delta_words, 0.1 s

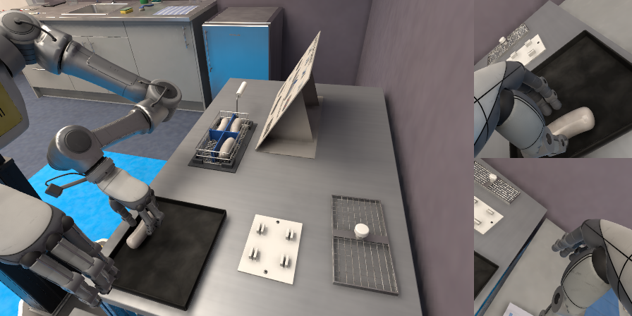R -242 325 196, 0 100 0, 96 0 -29, 104, tips 9 -10 133, 25 112 135, 7 113 135, -11 113 131. L -266 536 424, 0 100 0, -96 0 30, 37, tips 14 -24 134, 26 -77 136, 7 -77 135, -11 -43 71. Base. Camera 583, -4 63 77, 100 7 0

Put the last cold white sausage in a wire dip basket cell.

R right 0 tipaway 0 L down 11 away 1 tipaway 0 close 1t500500500m500499501r500499500 B500500500
